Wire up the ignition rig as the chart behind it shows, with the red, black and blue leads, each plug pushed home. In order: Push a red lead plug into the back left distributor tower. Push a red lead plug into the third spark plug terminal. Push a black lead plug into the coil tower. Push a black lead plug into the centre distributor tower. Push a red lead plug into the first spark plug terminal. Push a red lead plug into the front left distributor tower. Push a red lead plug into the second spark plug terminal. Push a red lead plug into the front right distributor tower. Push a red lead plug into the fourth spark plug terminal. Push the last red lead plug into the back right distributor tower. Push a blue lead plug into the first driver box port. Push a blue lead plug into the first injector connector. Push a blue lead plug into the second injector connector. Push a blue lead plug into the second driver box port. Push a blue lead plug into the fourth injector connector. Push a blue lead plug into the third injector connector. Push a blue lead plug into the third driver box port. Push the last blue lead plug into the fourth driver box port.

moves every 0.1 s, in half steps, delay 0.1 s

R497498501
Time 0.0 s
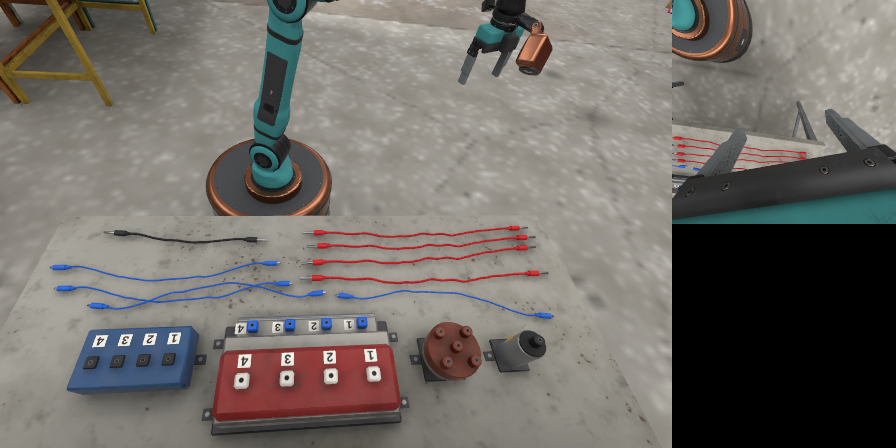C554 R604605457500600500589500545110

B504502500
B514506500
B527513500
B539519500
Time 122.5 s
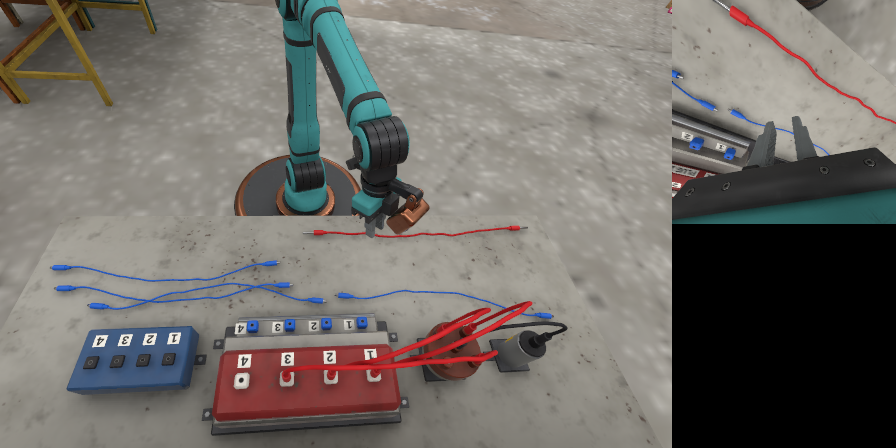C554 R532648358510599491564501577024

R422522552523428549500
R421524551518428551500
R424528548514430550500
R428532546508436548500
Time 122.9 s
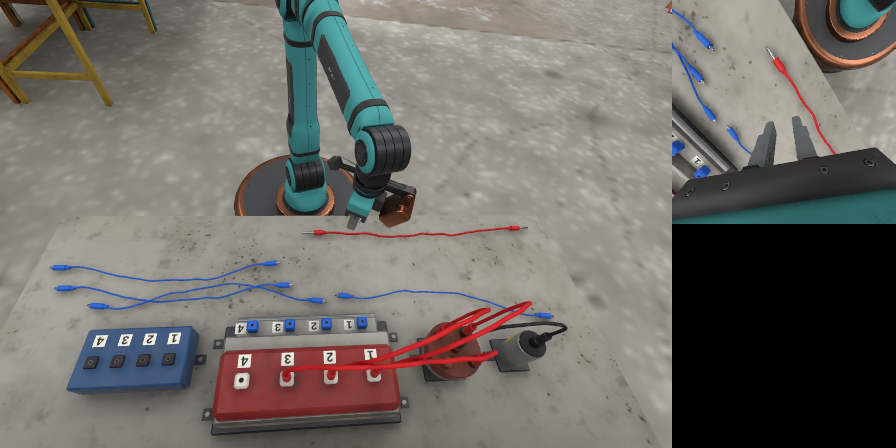C554 R520651366486599504528501596024

R436536540504446542500
R443538534501462532500
R454538525500476520500
R469532515500488510500
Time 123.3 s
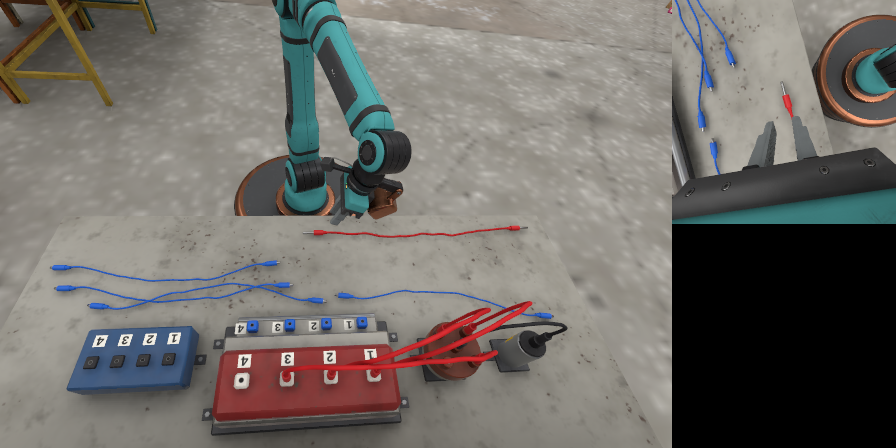C554 R509657373462593499496500600024

R483522509
R494512503500498502500
hold
hold
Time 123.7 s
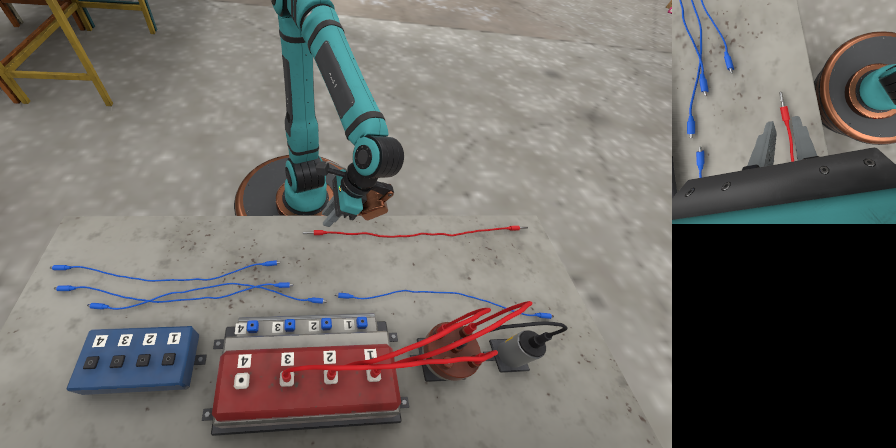C554 R505662374458591497491500600024

hold
R494512501
R490530501
R486550501
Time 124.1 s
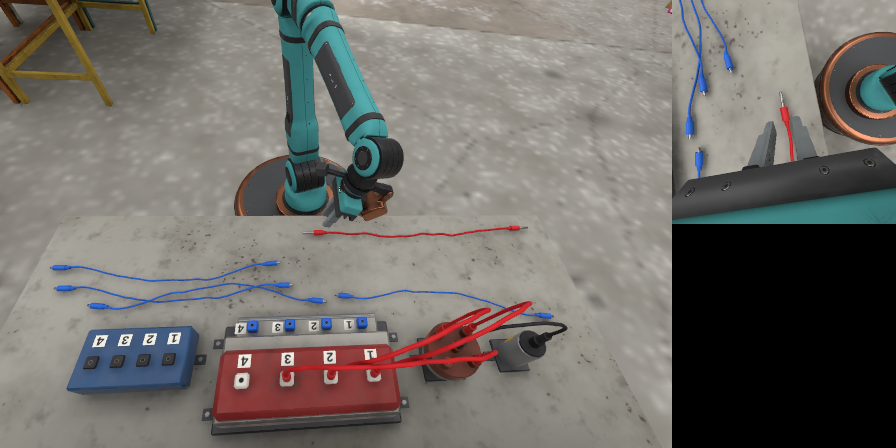C554 R505663374458591497491500600024

R484564501498500502500
R484562501
R486554501
R488538501
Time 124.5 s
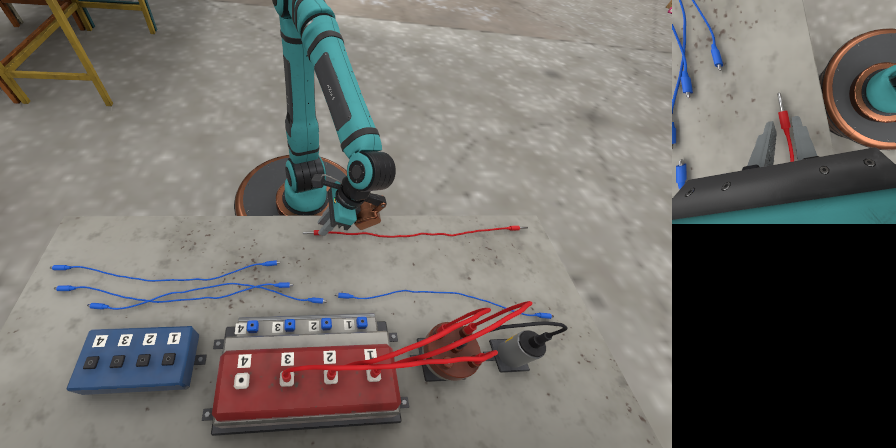C554 R502673374457590496491500600024

R492524501
R496512502
hold
hold
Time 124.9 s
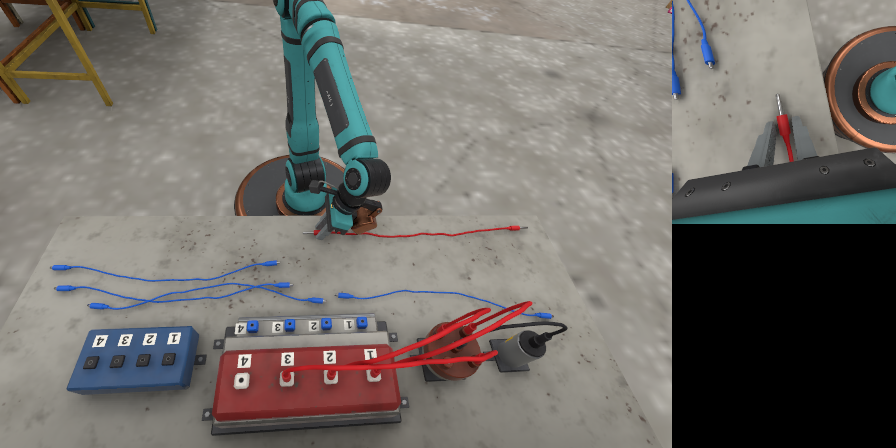C554 R501677374457590496491500600024

hold
R500498502500500500476
hold
hold
hold
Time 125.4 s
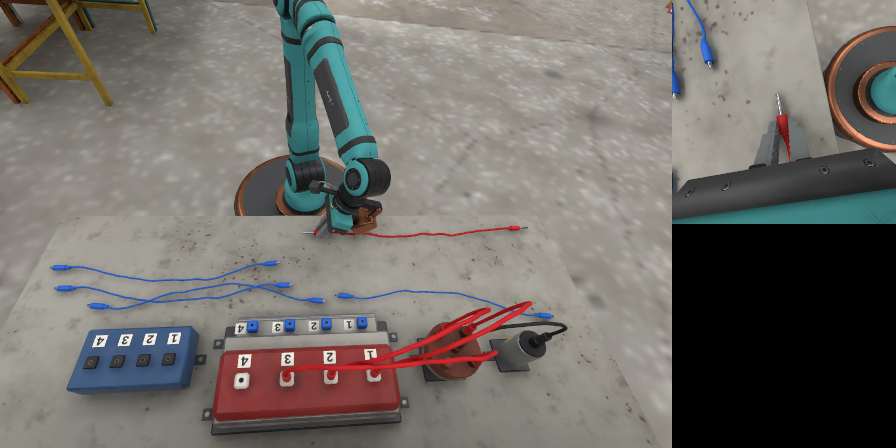C554 R501677374458590496491500600013

R498496500
R495484491
R492468479500500498500
R484446458501502494500
R473432439501506490500
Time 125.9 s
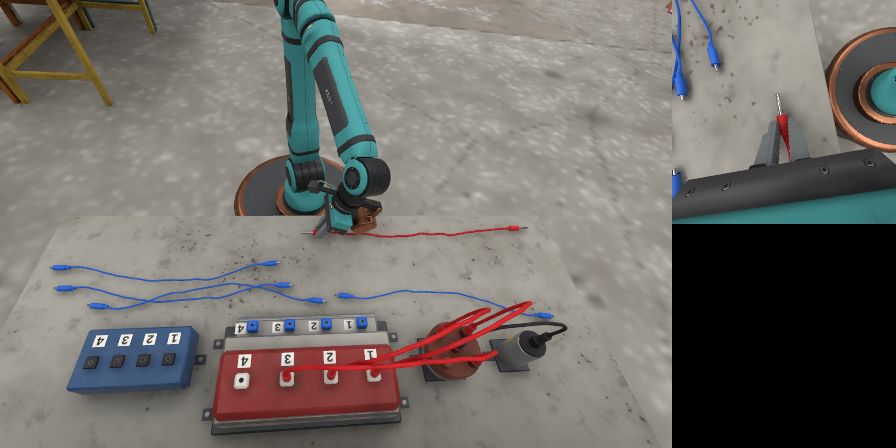C554 R501674372458591496491500600013

R457428418500514476500
R443432407501522462500
R432434404499528450500
R427436406496532442500
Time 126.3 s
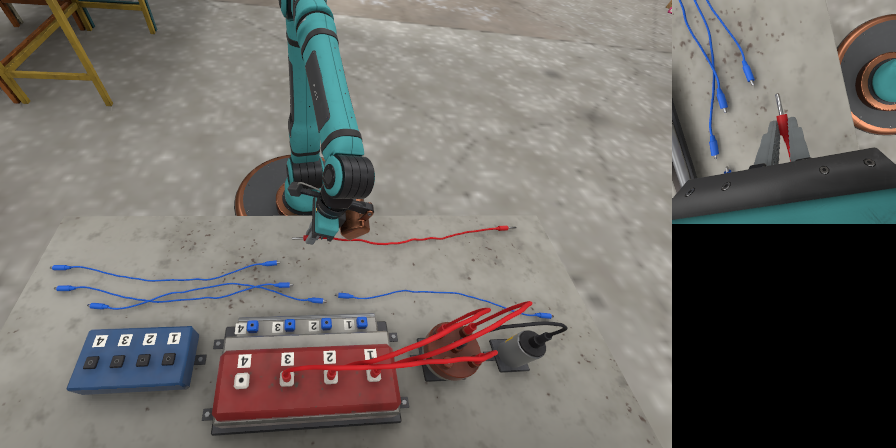C554 R494664359472596500499500600013

R423432413493532440500
R421430419490534438500
R423428418487534437500
R426430412484536438500
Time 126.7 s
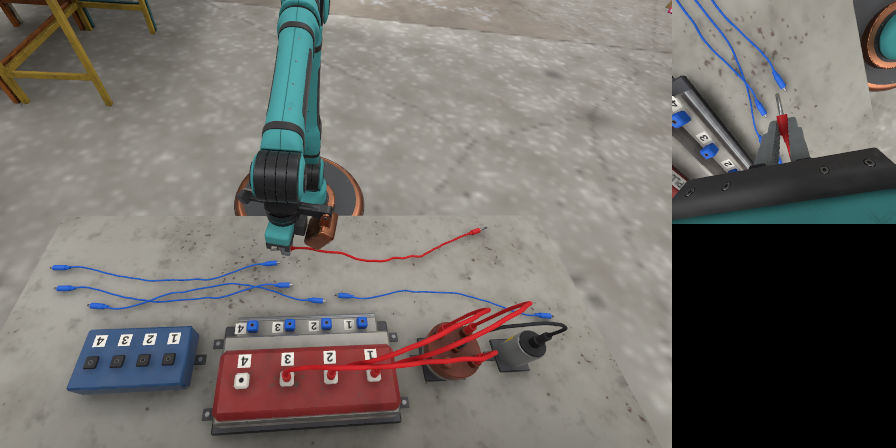C554 R482653345505600499518500598013

R435436401481536437500
R445442390478536438500
R455448382475536439500
R464450375471536438500
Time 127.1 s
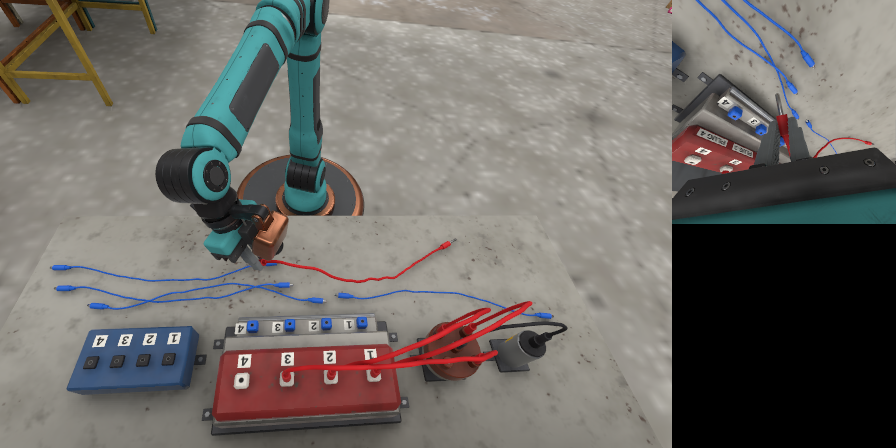C554 R472643329538591485537500593013

R473454370466536441500
R481458365462538441500
R491466363460538444500
R498472363459536445500
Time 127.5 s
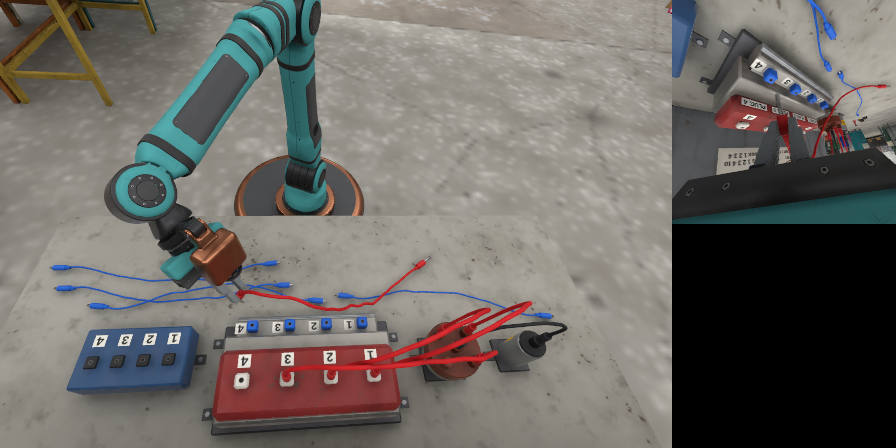C554 R467636307560570461555500584013

R507478366464532455500
R515484375470526465500
R523492397482516479500
R529498422489508488500
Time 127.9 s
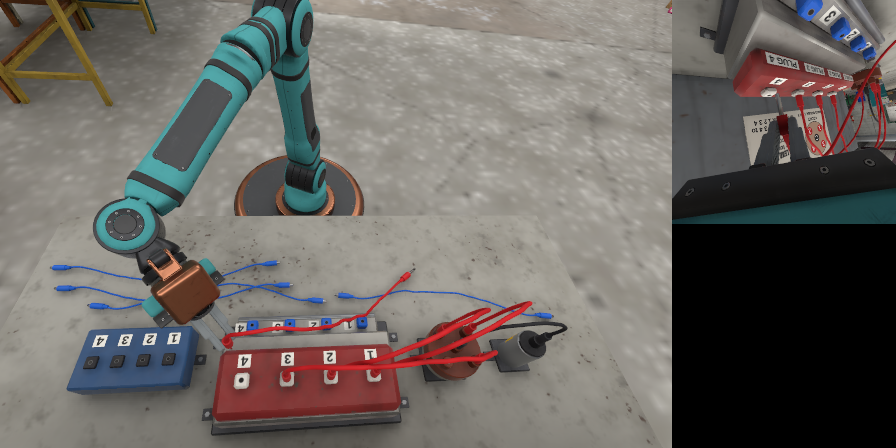C554 R467633286565545439568500573013

R530502450
R525504474497502497500
R517504489
hold
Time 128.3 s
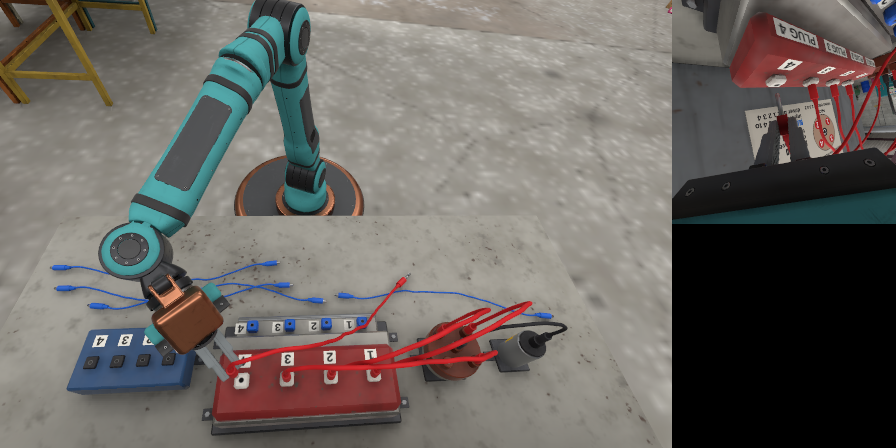C554 R471633277565541436570500572013

hold
hold
hold
hold
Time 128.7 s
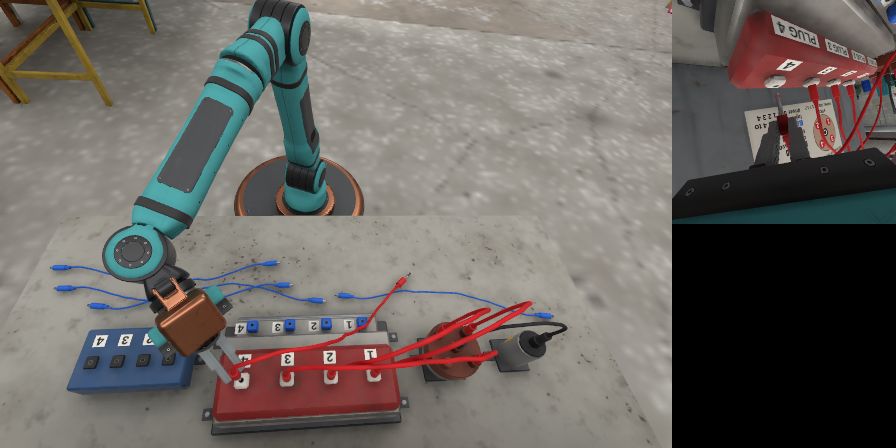C554 R471634276565541436570500571013

hold
R501496504
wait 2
R503498503
R503500503
R503504503499500499500
R503504503
